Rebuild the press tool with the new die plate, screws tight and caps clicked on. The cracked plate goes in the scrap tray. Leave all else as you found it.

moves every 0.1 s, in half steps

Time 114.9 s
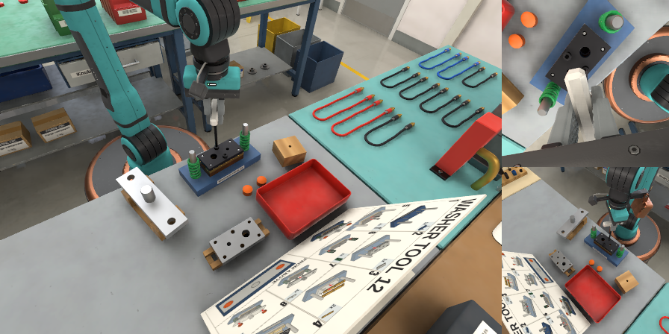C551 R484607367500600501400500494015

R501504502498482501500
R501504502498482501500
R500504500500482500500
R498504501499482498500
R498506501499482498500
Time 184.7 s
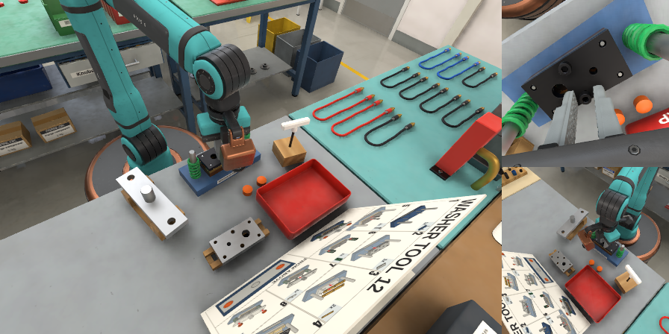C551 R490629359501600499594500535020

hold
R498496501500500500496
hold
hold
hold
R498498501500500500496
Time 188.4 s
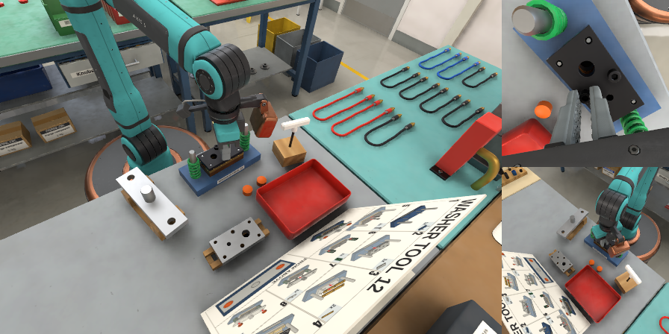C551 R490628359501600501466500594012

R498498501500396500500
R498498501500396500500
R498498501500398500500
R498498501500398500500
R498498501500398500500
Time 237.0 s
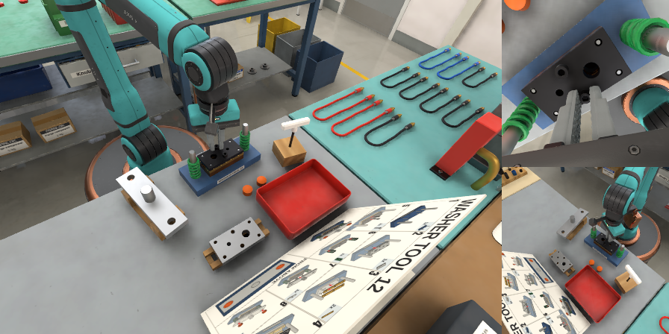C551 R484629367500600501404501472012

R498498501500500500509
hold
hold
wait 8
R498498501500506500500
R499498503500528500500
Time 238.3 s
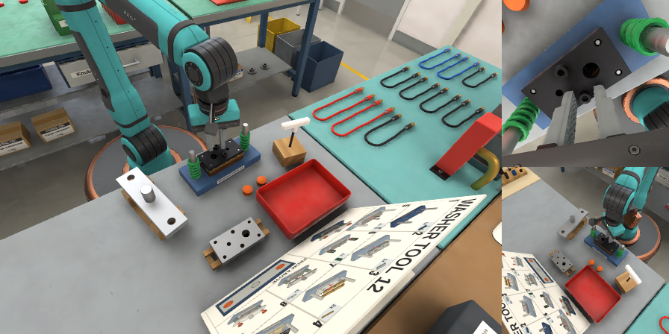C551 R484629366500600501404501473021

R499498503500554500500
R501498502500572500500
R500498500500578500500
R500498500500580500500
R498498501500580500500
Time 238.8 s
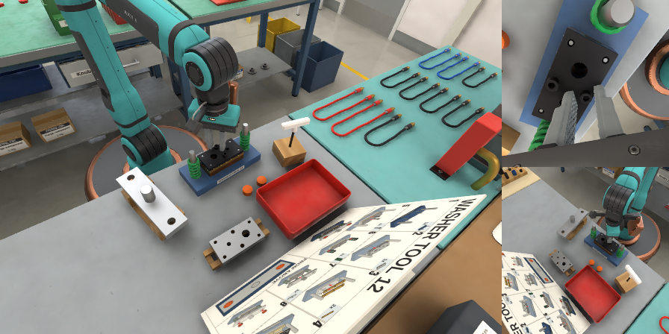C551 R484629367500600501403500524021

R498498501499580498500
R498498501499580498500
R498498501499580498500
R497498502500580500500
R497498502500580500500
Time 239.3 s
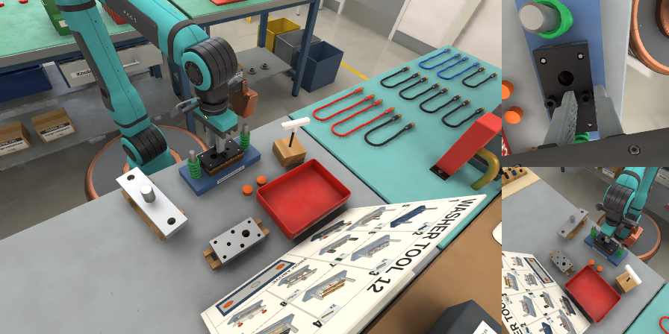C551 R484629367501600500432501573021

R498498501500580500500
R499498503500580500500
R501498502500580500500
R499498503500580500500
R498498501500580500500
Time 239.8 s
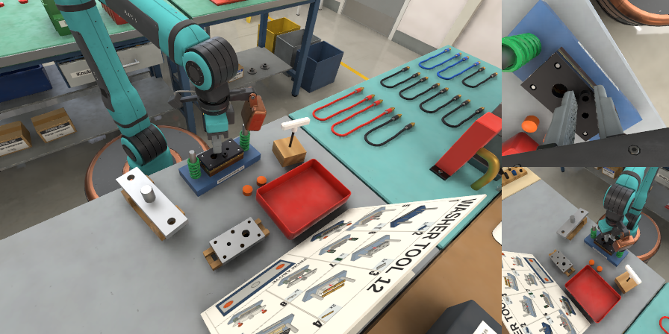C551 R484629367501600500484500599021

R498498501500580500500
R498498501499580498500
R498498501499580498500
R499498503500580500500
R499498503500580500500
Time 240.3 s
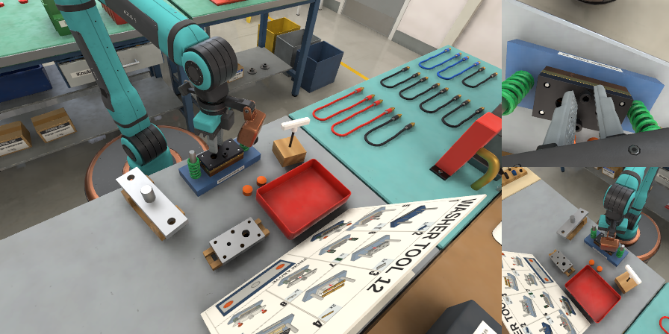C551 R484629367501600500541500591021

R499498503500580500500
R498498501500578500500
R498498501500578500500
R498498501500580500500
R498498501500580500500
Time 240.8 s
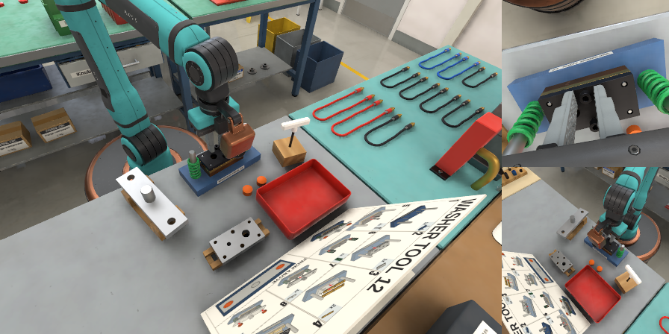C551 R484629367500600499584500554021

R498498501498574501500
R498498501498552501500
hold
R499498503500508500500
hold
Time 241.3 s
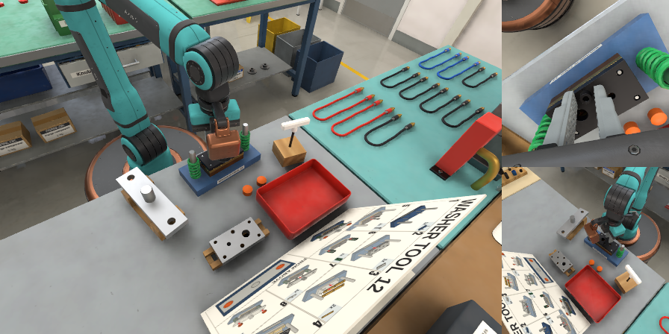C551 R484629367500600499596500528021

hold
hold
R500498500
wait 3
R499498503500500500496
hold
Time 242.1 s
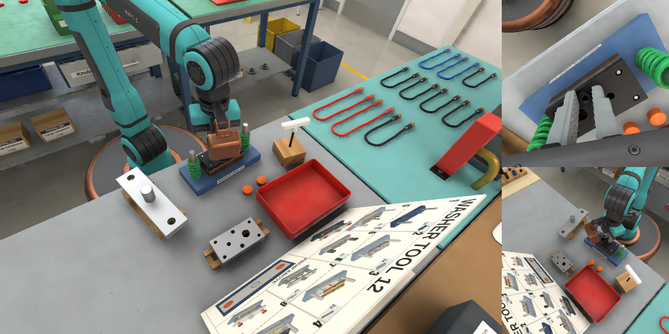C551 R484629367500600499596500528017

R498498501500500500496
R498498501
R498498501500500500497
hold
R499498503500500500497
R499498503500500500497
R499498503500500500497
hold
R498498501
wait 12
R498498501500492500500
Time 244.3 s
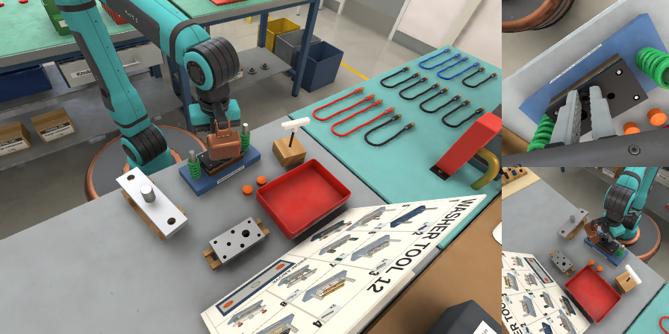C551 R484629366500600499596501528012

R498498501500464500500
R498498501500432500500
R498498501499408498500
R498498501499398498500
R498498501500396500500
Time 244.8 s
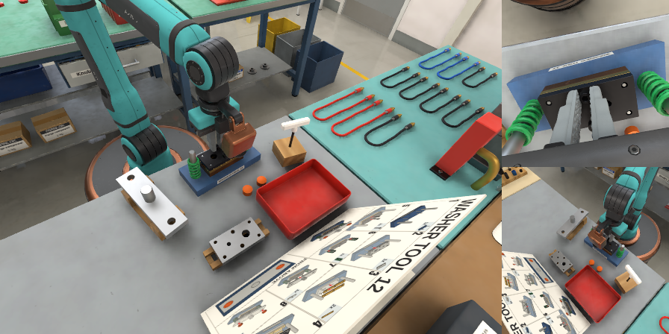C551 R484629367500600499574500567012

R498498501500396500500
R498498501500396500500
R498498501500398500500
R498498501500398500500
R498498501500398500500
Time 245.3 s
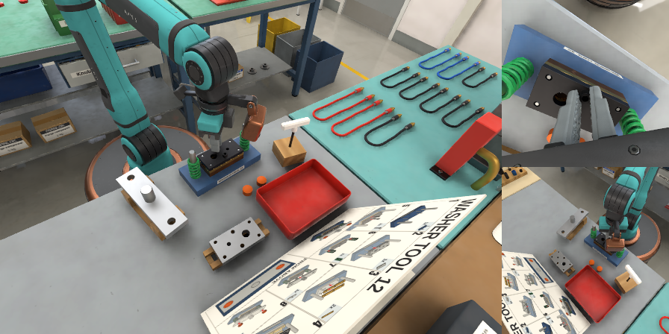C551 R484629367501600499509501600012

R498498501500396500500
R498498501500396500500
R498498501500396500500
R498498501500398500500
R498498501500398500500
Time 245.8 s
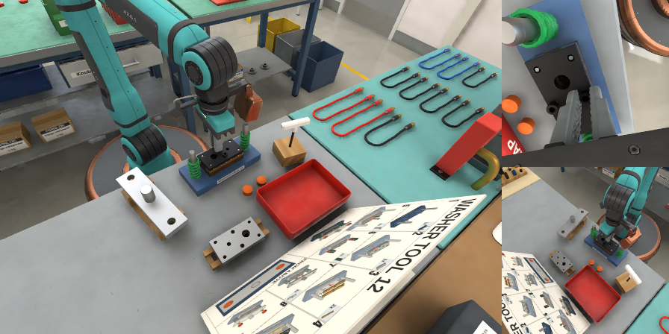C551 R484629367501600500438501579012

R498498501500398500500
R498498501500396500500
R498498501500396500500
R498498501500396500500
R498498501500398500500
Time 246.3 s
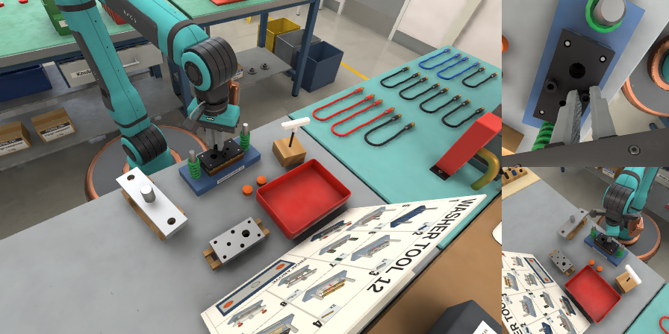C551 R484629367501600501401501516012

R498498501498404501500
R498498501498434501500
hold
R498498501500490500500
hold
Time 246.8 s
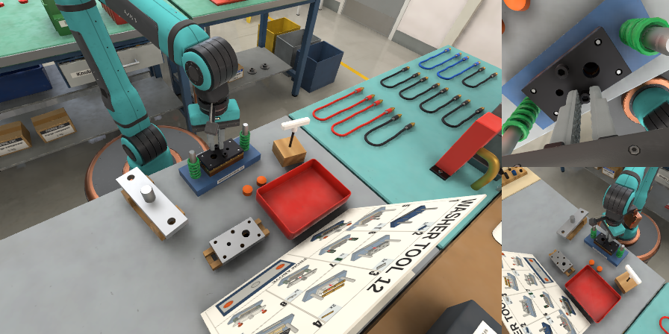C551 R484629367500600501404500472012

hold
hold
hold
R498496501
hold
hold
R498498501
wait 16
R498498501500500500509
hold
hold
hold
hold
hold
hold
hold
hold
hold
hold
R498498501500506500500
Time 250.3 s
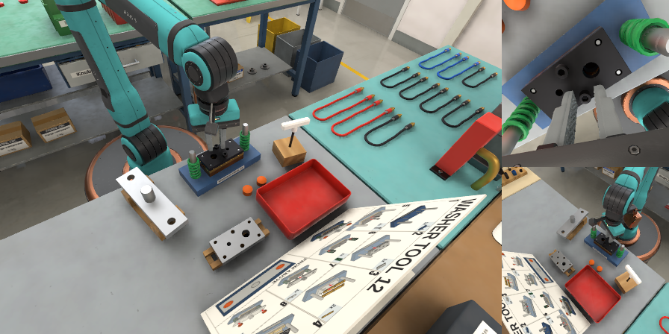C551 R484629367500600501404500472021

R499498503500528500500
R499498503500554500500
R501498502500572500500
R500498500500578500500
R500498500500580500500
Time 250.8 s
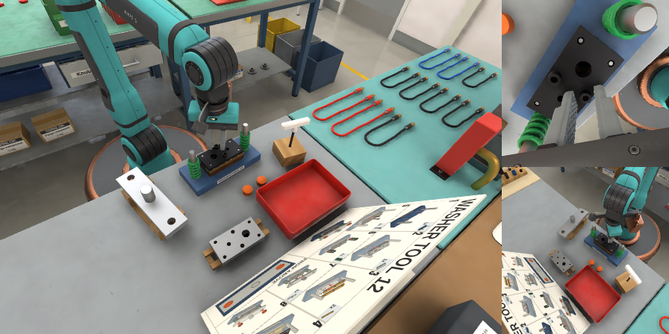C551 R484629367500600501400500506021

R498498501500580500500
R498498501499580498500
R498498501499580498500
R498498501499580498500
R498498501500580500500
